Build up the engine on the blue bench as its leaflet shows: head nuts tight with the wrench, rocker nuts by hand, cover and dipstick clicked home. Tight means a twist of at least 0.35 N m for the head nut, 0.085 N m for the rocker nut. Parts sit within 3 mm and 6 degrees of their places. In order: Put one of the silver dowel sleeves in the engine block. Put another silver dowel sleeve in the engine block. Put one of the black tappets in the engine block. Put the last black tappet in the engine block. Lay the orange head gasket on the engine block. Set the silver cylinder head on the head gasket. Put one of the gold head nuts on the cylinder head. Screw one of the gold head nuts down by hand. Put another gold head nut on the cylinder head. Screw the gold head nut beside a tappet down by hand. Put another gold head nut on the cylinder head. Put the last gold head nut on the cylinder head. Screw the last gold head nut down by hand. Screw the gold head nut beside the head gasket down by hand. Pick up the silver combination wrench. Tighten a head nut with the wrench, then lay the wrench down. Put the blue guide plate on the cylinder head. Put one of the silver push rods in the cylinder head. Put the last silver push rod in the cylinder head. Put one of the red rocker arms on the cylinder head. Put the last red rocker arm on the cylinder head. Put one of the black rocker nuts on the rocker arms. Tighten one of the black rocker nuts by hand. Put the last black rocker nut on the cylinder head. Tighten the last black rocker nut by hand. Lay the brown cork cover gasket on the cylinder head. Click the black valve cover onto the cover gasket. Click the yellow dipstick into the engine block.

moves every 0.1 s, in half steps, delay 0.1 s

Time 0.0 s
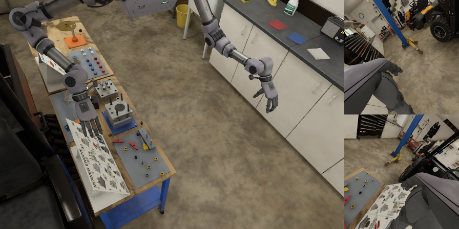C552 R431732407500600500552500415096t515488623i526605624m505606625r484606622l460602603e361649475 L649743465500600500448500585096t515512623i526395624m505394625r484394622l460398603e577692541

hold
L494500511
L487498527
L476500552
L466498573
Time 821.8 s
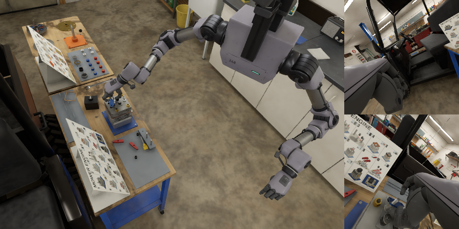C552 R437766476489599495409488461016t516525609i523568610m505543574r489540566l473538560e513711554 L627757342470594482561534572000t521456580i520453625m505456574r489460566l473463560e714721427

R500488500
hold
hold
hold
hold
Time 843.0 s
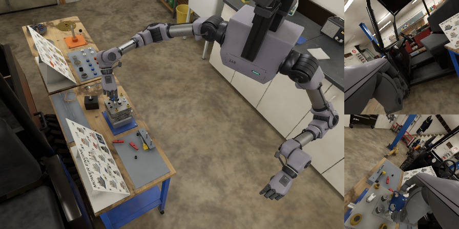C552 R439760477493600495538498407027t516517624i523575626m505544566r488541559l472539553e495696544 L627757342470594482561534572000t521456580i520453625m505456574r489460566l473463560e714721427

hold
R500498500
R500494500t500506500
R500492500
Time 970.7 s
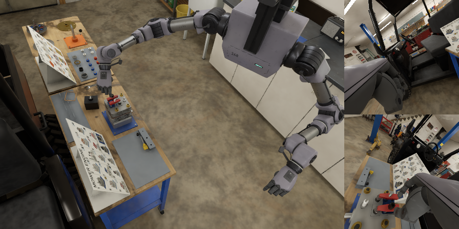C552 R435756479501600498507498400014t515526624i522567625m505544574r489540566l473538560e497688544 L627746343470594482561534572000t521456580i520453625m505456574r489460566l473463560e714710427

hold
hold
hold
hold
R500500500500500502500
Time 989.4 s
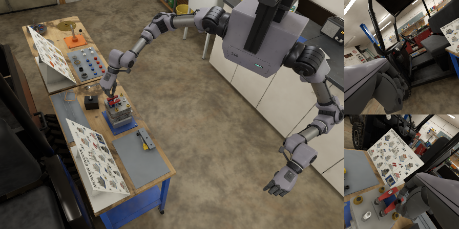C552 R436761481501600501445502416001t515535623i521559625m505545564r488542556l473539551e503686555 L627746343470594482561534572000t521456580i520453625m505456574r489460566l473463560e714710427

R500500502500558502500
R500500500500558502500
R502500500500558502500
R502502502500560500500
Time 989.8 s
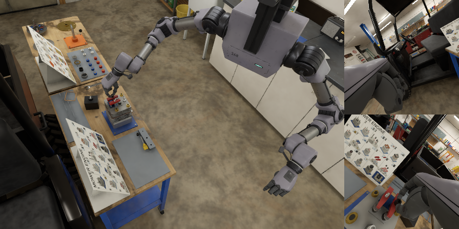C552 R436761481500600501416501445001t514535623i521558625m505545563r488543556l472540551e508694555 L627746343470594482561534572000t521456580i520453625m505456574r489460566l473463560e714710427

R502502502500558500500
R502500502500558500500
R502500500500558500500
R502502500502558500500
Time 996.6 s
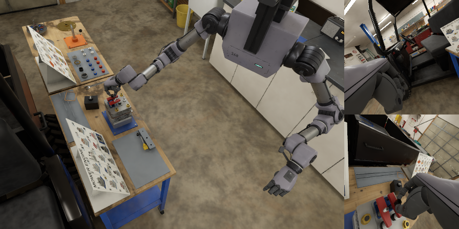C552 R437761481500600500409500542002t515534624i521559625m505545564r488542557l472540552e518719529 L627746343470594482561534572000t521456580i520453625m505456574r489460566l473463560e714710427

R500502500t502505499i499494498
Ri499495499r500501500
Rt503504499i500496499m500500501r500499501
Rt502504499m500500502r500499502l500499501
Rt501502499i500498499m500500501r500500501
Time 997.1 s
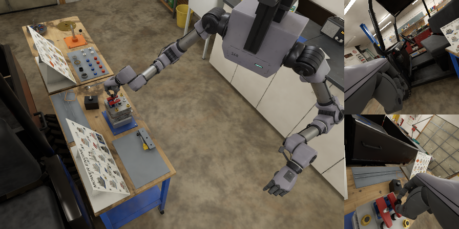C552 R437761481500600501410500543002t515534624i521558625m505545564r488543557l472540552e518719528 L627746343470594482561534572000t521456580i520453625m505456574r489460566l473463560e714710427

Rt499500500i500500499m500500499r500501499l500501500
Ri500501500l500501499
Rt500499500
Rt500499500i500501500
Rt500497500i500502500
Rt500495500i500505500m500500502r500499501l500499501
Rt501496500m500499505r500498505l500499504
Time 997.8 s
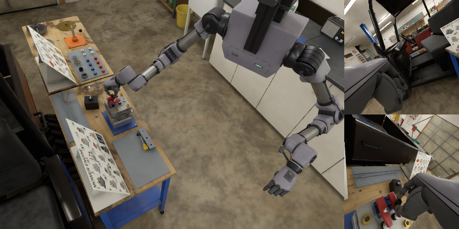C552 R437761481500600501410500543005t514532624i522561625m505545563r488543556l472540551e519719528 L627746343470594482561534572000t521456580i520453625m505456574r489460566l473463560e714710427

Rt501497500m500498507r500497507l501498506
Rm500499507r500498507l500498506
R500500500500488500500m500500505r500499505
R498500500500468500500m500501504
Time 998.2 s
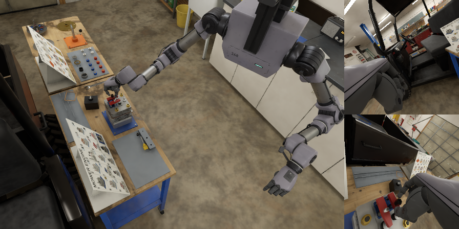C552 R437761481500600501410500543011t515528624i522565625m505543570r489540563l473538557e519719528 L627746343470594482561534572000t521456580i520453625m505456574r489460566l473463560e714710427

R497500503500444500500l500500501
R498500500500428500500r500500501
R498498500498418498500
R498498498498416498500
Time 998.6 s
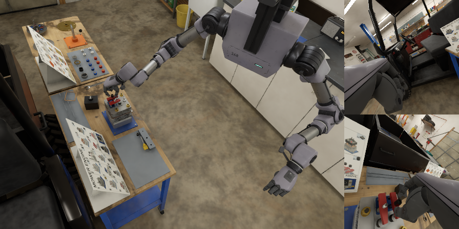C552 R437761481500600502400500509011t515528624i522565625m505544574r489540565l473538559e517714540 L627746343470594482561534572000t521456580i520453625m505456574r489460566l473463560e714710427

R496498501498416498500
R498498498498418498500
R498498498498418498500
R498498498498416500500
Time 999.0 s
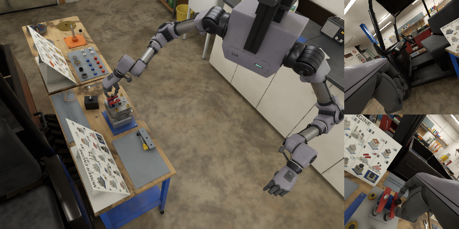C552 R436761481501600502412501452012t515528624i522565625m505544574r489540566l473538559e510697554 L627746343470594482561534572000t521456580i520453625m505456574r489460566l473463560e714710427

R498498500498420500500
R498498498498424498500
R496498499500426498500
R497498497500422498500
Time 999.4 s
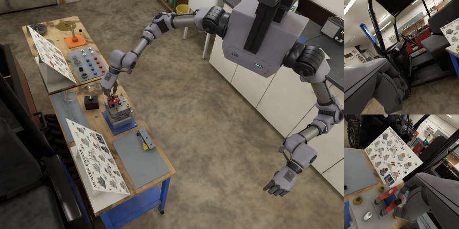C552 R436761481500600502452501412012t515528624i522565625m505544574r489540566l473538559e502686555 L627746343470594482561534572000t521456580i520453625m505456574r489460566l473463560e714710427

R501496496498428498500
R503498495498442498500
R502498498500460498500t500502500i500498500
Rt500504500i500496500
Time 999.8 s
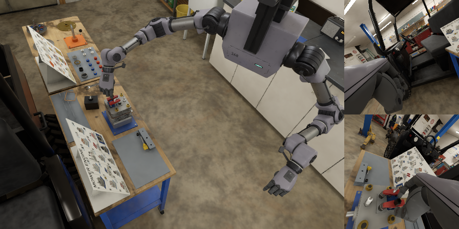C552 R436761480499600501499501400012t515528624i522565625m505544574r489540566l473538559e499690546 L627746343470594482561534572000t521456580i520453625m505456574r489460566l473463560e714710427

R500500500t500504500i500495500
R500502502500500500500t500504500i500496500
Rt500501500i500499500
Rt501505499i500494498m500500499r500500499l500500499
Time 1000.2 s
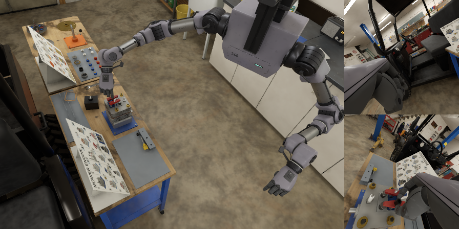C552 R436761480500600500508500400005t515532624i522561626m505544574r489540566l473538559e498691543 L627746343470594482561534572000t521456580i520453625m505456574r489460566l473463560e714710427

Rt501508498i499491497m500500497r500500497l500500497
hold
R498498500500506500500t500505499m500500497r500500497
R498498500500518500500m500500497r500500497l500500498
R498500502502532500500t501504499i500495499m500500497l500500498
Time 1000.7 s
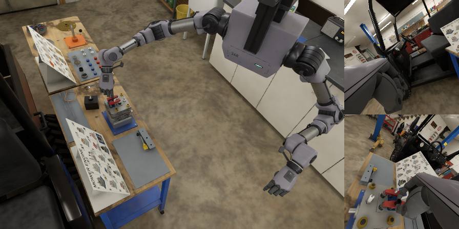C552 R436761480500600500506500400002t515534624i521559625m505544571r489540563l473538556e498691544 L627746343470594482561534572000t521456580i520453625m505456574r489460566l473463560e714710427

R498500502502546500500m500500497r500500497l500500498
R498500502500556500500t501505499i499493498m500500497l500501498
R501502504500558502500m500500497r500501498
R501502504500558502500t501504499i500494498m500500497r500501498
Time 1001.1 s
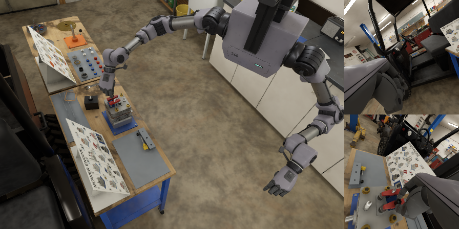C552 R436761480501600501477501403002t515534624i522559626m505544567r489540559l473538554e500687551 L627746343470594482561534572000t521456580i520453625m505456574r489460566l473463560e714710427

R500500502498558500500t500503499r500501499l500501499
R500502502498560500500t501502499i500496498m500501500r500501499
R502502502500560500500t501501500m500500501r500501501l500501500
R502502502500558502500t501502499m500500502l500500501
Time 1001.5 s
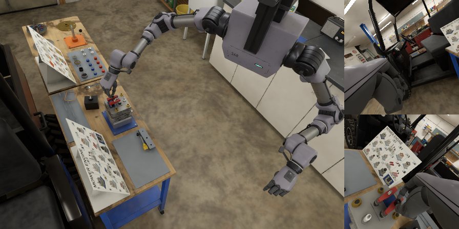C552 R436761481501600501440501420002t515534624i521559625m505544565r488541558l472539553e504687556 L627746343470594482561534572000t521456580i520453625m505456574r489460566l473463560e714710427

R500500502500558502500t501505498i500493498
R500500502500560502500t501509497i499490497m500500499r500500499l500500499
R502500500500560500500
R502500500500558500500m500501497r500501498l500501498
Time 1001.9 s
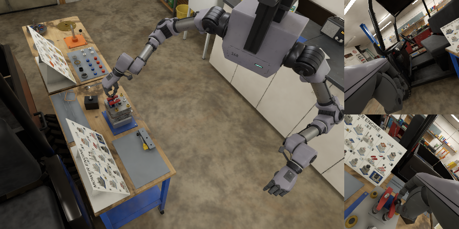C552 R436761481501600501412501452002t515534623i521559625m505544566r488542559l472539553e509696555 L627746343470594482561534572000t521456580i520453625m505456574r489460566l473463560e714710427

R502500502500558502500r500501498
R502502500502558502500
R502502500502556500500
R502502500502558500500
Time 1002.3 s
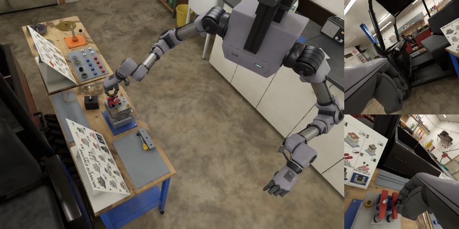C552 R436761481500600500400500492002t514535623i521558625m505545563r488543556l472540551e515709546 L627746343470594482561534572000t521456580i520453625m505456574r489460566l473463560e714710427

R502502502500560500500
R502502500502552500500
R502502500502542500500
R502502500502526500500
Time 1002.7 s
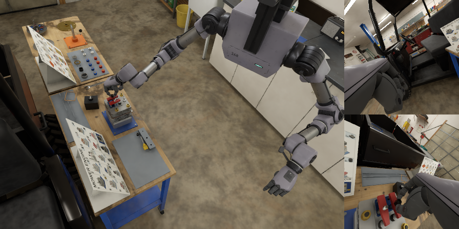C552 R437761481500600500405500532002t514535623i521558625m505545563r488543556l472540551e518718533 L627746343470594481561534572000t521456580i520453625m505456574r489460566l473463560e714710427

R500502500500512500500t503508498
Rt503506499i499493498m500500499
Rt504503500i500496499m500499500
Rt503504499m500499501r500499501l500500501
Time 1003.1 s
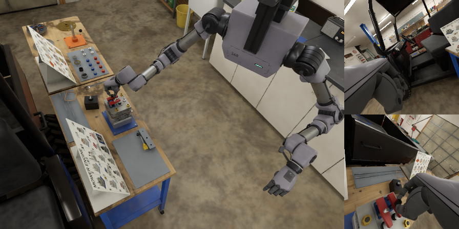C552 R437761481500600500410500543002t514534624i521558625m505545563r488543556l472540551e518719528 L627746343470594482561534572000t521456580i520453625m505456574r489460566l473463560e714710427

hold
Rm500500502l500499501
Rr500500501
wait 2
Rt501504499
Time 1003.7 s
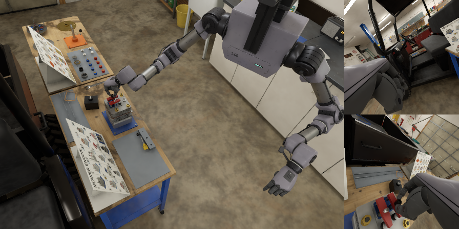C552 R437761481500600500410500543003t514533624i521559626m505544565r488542558l472539552e518719528 L627746343470594482561534572000t521456580i520453625m505456574r489460566l473463560e714710427

Rt500501500i500499500
Rt500499500i500501500
hold
R502500500t500499500i500501500
Rt500499500i500501500
Rt500496500i500504500
Ri500505500
Ri500504500
Rm500499504r500499504l500499503
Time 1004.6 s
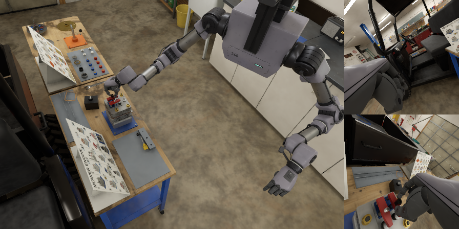C552 R437761481500600500410500543009t514529624i522563626m505544565r488542558l472539552e519719528 L627746343470594482561534572000t521456580i520453625m505456574r489460566l473463560e714710427

R498500500500494500500i500501500m500500506r500499505l500499505
R498500500500476500500t500499500m500500506r500499505
R498500502500456500500m500500505r500499505l500499504
R498500502500436500500
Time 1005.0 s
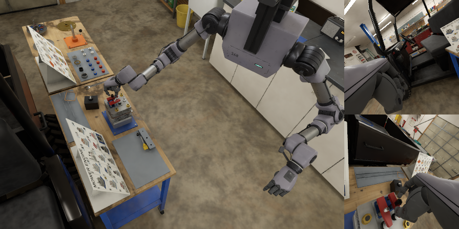C552 R437761481500600500407500537011t514528624i522565626m505544570r489541562l473538557e518719530 L627746343470594482561534572000t521456580i520453625m505456574r489460566l473463560e714710427

R498498500500424500500m500500502
R498498500500418498500m500500501l500500501
R498498498498414498500
R498498498498416498500
